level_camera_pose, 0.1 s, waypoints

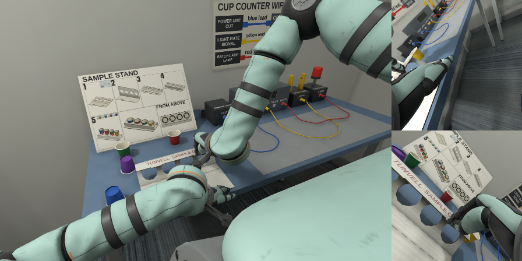R -4 378 494, -15 93 35, -36 -38 85, 0, tips 11 41 102, 19 39 104, 3 45 106. L 37 448 314, 9 99 -8, -40 -4 -91, 25, tips 46 -87 62, 22 -120 81, 4 -129 86. Base. Camera 444, -2 51 86, 100 4 0
R499594373485593535464462585000t500500500i500500500m500500500 L509612329509599492460496409025t500500500i500500500m500500500 B500500500

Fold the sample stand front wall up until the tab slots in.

R499595374486593533464464586000t500497500i501501500m501497499 L509613328508599488460492409010m498513512
